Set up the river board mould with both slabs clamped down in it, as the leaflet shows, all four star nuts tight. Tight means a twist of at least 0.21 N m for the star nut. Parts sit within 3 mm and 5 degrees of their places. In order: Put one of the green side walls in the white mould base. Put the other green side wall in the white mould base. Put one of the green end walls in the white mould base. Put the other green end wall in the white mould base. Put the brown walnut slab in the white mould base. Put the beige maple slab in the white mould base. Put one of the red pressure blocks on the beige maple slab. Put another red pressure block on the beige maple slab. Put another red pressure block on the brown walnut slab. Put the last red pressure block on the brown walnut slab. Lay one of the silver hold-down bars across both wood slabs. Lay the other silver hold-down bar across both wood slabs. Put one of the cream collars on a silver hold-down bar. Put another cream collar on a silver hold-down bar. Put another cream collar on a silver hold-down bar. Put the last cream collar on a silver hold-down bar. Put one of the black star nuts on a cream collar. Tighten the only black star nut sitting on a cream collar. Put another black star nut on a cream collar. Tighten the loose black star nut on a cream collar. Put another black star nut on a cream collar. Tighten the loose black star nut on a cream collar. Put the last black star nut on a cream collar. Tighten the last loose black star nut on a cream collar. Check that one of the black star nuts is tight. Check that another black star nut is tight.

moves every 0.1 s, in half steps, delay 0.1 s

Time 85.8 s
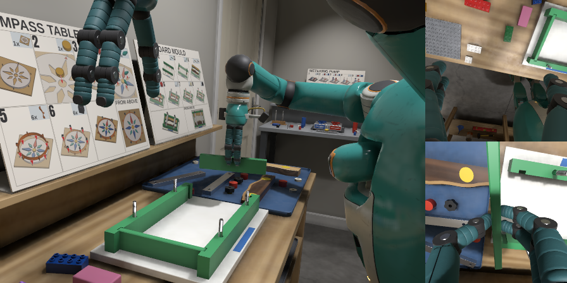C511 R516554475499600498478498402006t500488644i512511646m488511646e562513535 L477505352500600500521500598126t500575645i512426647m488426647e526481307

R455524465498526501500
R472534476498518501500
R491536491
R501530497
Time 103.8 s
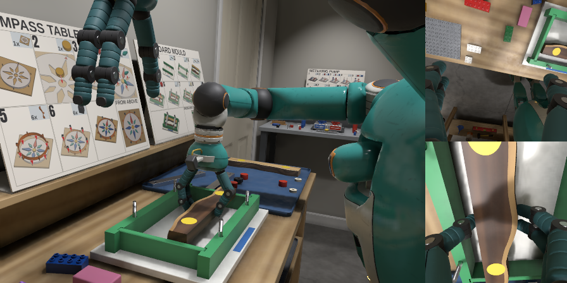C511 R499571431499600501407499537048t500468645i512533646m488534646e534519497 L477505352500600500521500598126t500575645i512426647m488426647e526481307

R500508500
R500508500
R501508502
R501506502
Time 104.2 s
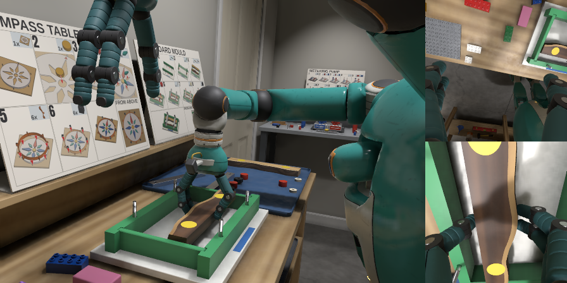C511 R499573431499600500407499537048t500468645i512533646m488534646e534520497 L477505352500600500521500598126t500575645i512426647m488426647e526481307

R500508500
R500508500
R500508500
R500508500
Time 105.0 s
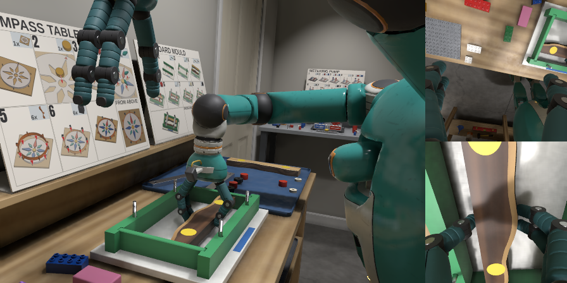C511 R500578431499600501407499537048t500468645i512533646m488534646e534522497 L477505352500600500521500598126t500575645i512426647m488426647e526481307

R501508502
R500508500
R500508500
R500508500
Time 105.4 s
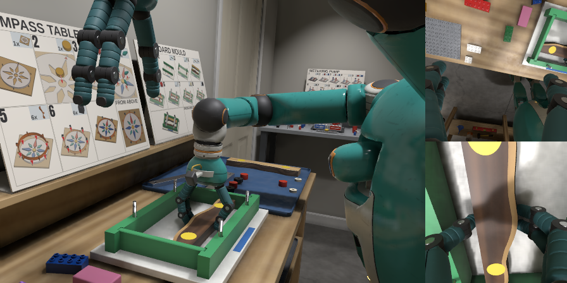C511 R500580431499600501407499537048t500468645i512533646m488534646e535524498 L477505352500600500521500598126t500575645i512426647m488426647e526481307

R500506500
hold
R500498500
hold
R500500500t500534487i500471491m500471491
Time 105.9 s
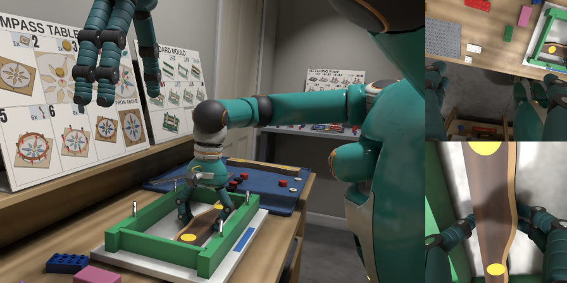C511 R500580431499600501407499537048t500468645i512533646m488534646e535524498 L477505352500600500521500598126t500575645i512426647m488426647e526481307

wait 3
Rt500523493i500480495m500480495
Rt500506499i500495499m500495499
Rt500499500i500501500m500501500
Rt500498500i500502500m500502500
Rt500497500i500503500m500503500
Rt500495500i500504500m500504500
Rt500494500i500504500m500504500
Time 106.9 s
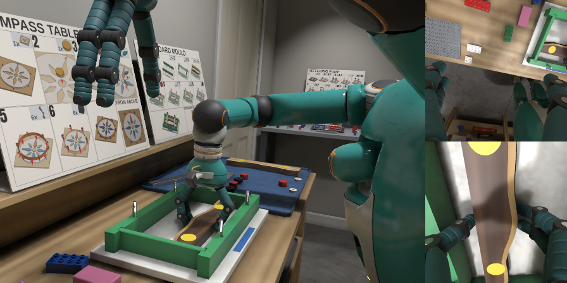C511 R500580431499600501407499537054t500465645i512536646m488536646e535524498 L477505352500600500521500598126t500575645i512426647m488426647e526481307

Rt500496500i500502500m500502500
hold
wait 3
R500496500
R500488500
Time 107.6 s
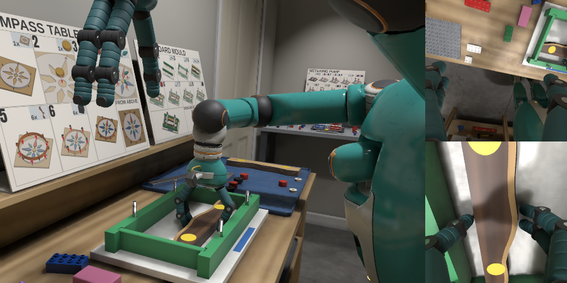C511 R500580431499600501407499537062t500460645i512539646m488539646e535524498 L477505352500600500521500598126t500575645i512426647m488426647e526481307

R498476501
R498468501
R498466501499498498500
R501468502498498496500t500495500i500504500m500504500
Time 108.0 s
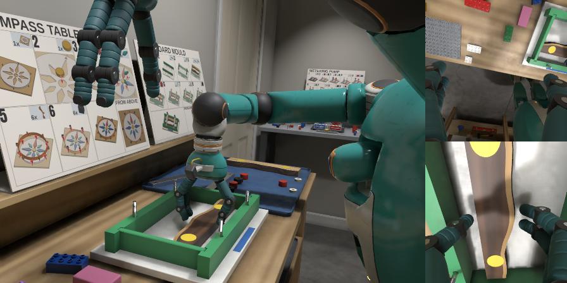C511 R499575432499600500407499537062t500460645i512539646m488539646e534522498 L477505352500600500521500598126t500575645i512426647m488426647e526481307

R502474499495500489500t500493500i500507500m500506500
R504484498493500481500t500496500i500504500m500503500
R504492498491500478500t500490500i500510500m500510500
R504498498491500478500t500497500i500503500m500504500
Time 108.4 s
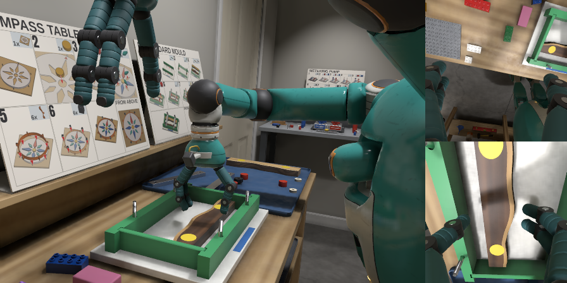C511 R500570432507600497407507537072t500455645i512544646m488543646e534520497 L477505352500600500521500598126t500575645i512426647m488426647e526481307

R504502498492500480500t500489500i500511500m500511500
R504506498492500480500t500497500i500503500m500503500
R504518498493500481500t500490500i500511500m500510500
R504528498494500485500t500492500i500508500m500508500
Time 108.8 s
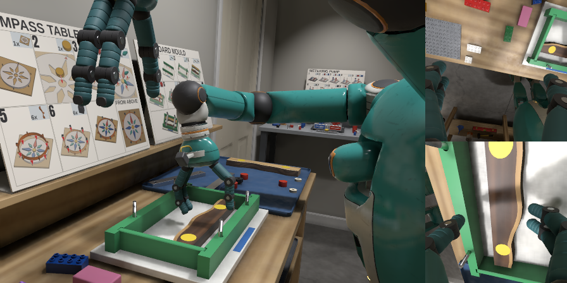C511 R501570431523597490410525535088t500447645i512552647m488552647e533522495 L477505352500600500521500598126t500575645i512426647m488426647e526481307

R503524501497500490500
R502514499497500495500
R500506500499500498500
hold
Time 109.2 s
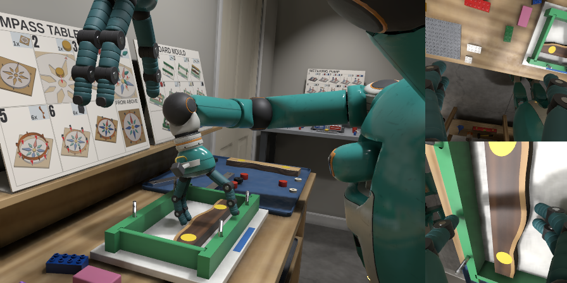C511 R502575431531594487412534534103t500439645i512559647m488559647e534526494 L477505352500600500521500598126t500575645i512426647m488426647e526481307

R500502500
hold
R500500500
hold
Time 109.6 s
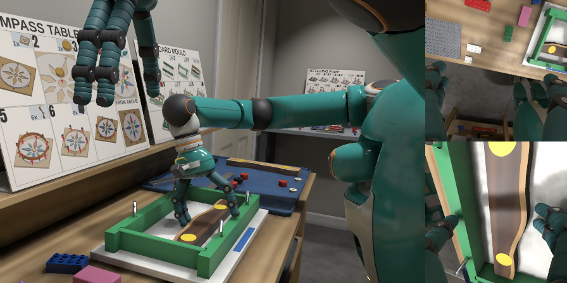C511 R502575431531594487412534534104t500439645i512559647m488559647e534526493 L477505352500600500521500598126t500575645i512426647m488426647e526481307

hold
R502498499
R505498497
R507498496
R509500495
R509500495
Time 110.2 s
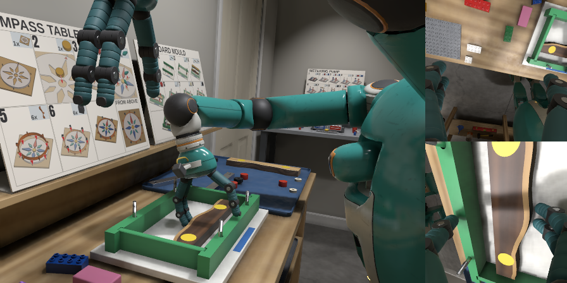C511 R503575430531594487412534534104t500439645i512559647m488559647e534526494 L477505352500600500521500598126t500575645i512426647m488426647e526481307

R507500496
R509500495
R510500497
R510500497
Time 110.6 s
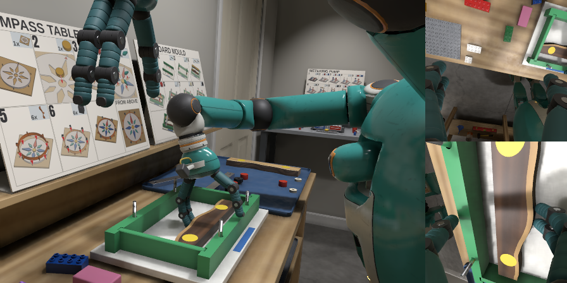C511 R505575429531594487412534534104t500439645i512560647m488560647e534526494 L477505352500600500521500598126t500575645i512426647m488426647e526481307

R507500496
R507500496
R507500496
R508498498
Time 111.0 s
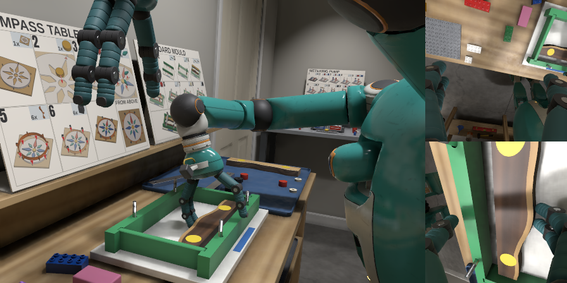C511 R506575429531594487412534534104t500439645i512560647m488560647e534527495 L477505352500600500521500598126t500575645i512426647m488426647e526481307

R510498497
R510498497
R510500497
R509500495
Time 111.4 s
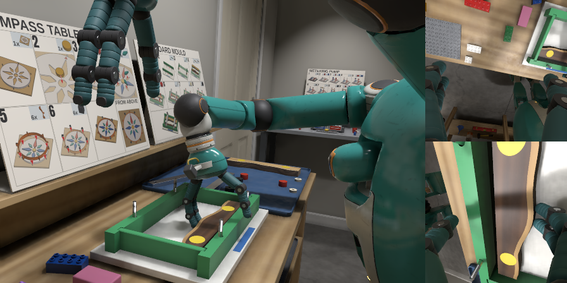C511 R508574428531594487412534534104t500439645i512560647m488560647e534527495 L477505352500600500521500598126t500575645i512426647m488426647e526481307

R509500495
R510500497
R508500498
R507500496
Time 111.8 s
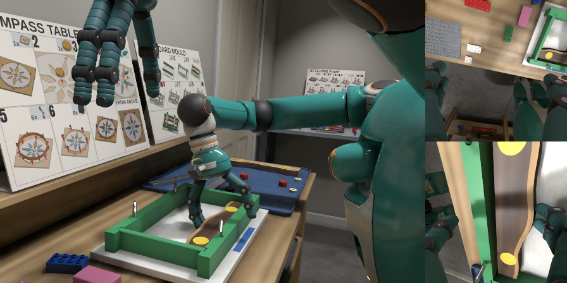C511 R510574427531594487412534534104t500439645i512560647m488560647e535528496 L477505352500600500521500598126t500575645i512426647m488426647e526481307

hold
R502500499
hold
hold
hold
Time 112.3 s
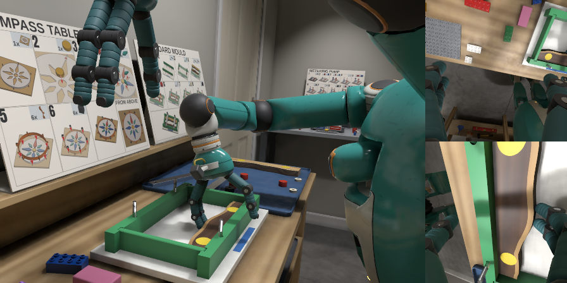C511 R511574427531594487412534534104t500439645i512560647m488560647e535528496 L477505352500600500521500598126t500575645i512426647m488426647e526481307

hold
R503500501
hold
R504500498
hold
R503500496
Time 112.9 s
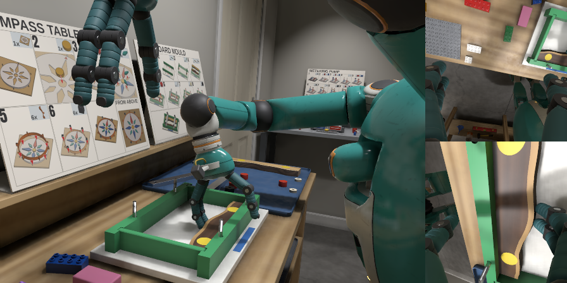C511 R512574427531594487412534535104t500439645i512560647m488560646e535528496 L477505352500600500521500598126t500575645i512426647m488426647e526481307

R504502498
R504502498
hold
R504502498
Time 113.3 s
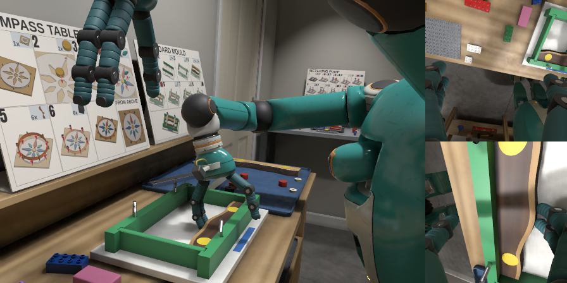C511 R512574426531594487412533535106t500439645i512561646m488561646e535528496 L477505352500600500521500598126t500575645i512426647m488426647e526481307

hold
Ri500497501m500497501
R500500500
Ri500496501m500496501
Rm500496501
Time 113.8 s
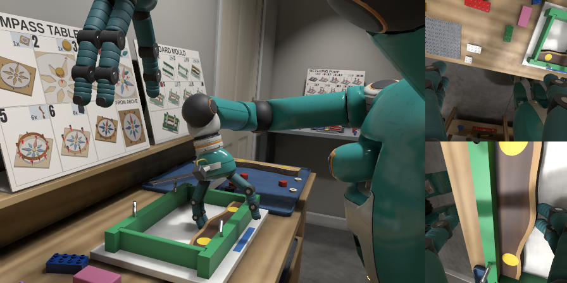C511 R512574426531594487412533535106t500439645i512562646m488562646e535528496 L477505352500600500521500598126t500575645i512426647m488426647e526481307

Rm500496501
hold
Ri500496500m500496501
R500500500
R494494501m500495501
R489482505500498500500t500502501i500497501m500497501
R486466512503496505500t500507501i500495501m500495500
